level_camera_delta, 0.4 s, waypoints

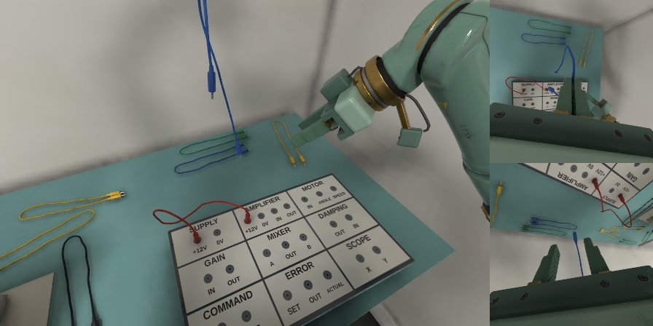R 105 239 314, -55 79 28, -45 0 -89, 40. L -58 11 345, 17 88 45, 93 -29 22, 2. Base. Head -7 45. Camera 525, 0 71 70, 100 0 0

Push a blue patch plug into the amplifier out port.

R490500505500500500500 L580466469512530495498 B500500500
